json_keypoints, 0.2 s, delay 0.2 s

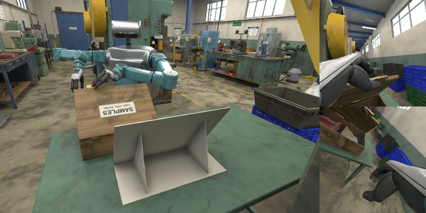R 449 -148 163, 0 1 -100, 96 26 0, 41, tips 15 19 125, 21 74 125, 4 74 125. L 620 139 271, 80 -28 -53, -58 -59 -56, 16, tips 16 -30 125, 20 -60 124, 4 -63 126. Base. Camera 1236 710 502, -86 -34 -38, -37 93 2
{"right": {"points": [449.6, -148.5, 283.0, 420.1, -155.8, 163.0, 478.5, -139.7, 162.9], "thumb": [15.3, 18.8, 124.8], "index": [21.4, 74.5, 125.1], "middle": [4.1, 74.3, 125.3]}, "left": {"points": [523.9, 171.7, 335.4, 609.3, 127.9, 261.1, 630.4, 149.4, 281.6], "thumb": [15.5, -30.1, 124.9], "index": [20.5, -60.3, 124.5], "middle": [4.4, -62.7, 125.5]}, "base": [0.0, 0.0, 0.000]}

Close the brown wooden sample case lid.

{"right": {"points": [449.7, -148.4, 282.9, 420.2, -155.7, 162.9, 478.6, -139.6, 162.9], "thumb": [15.2, 18.9, 124.8], "middle": [4.1, 74.4, 124.7]}, "left": {"points": [502.1, 148.5, 293.8, 591.5, 108.8, 221.3, 613.5, 131.3, 247.9], "thumb": [15.9, -27.8, 124.3], "index": [21.5, -64.1, 125.2], "middle": [4.4, -65.1, 125.6]}, "base": [-0.1, 0.0, 0.000]}
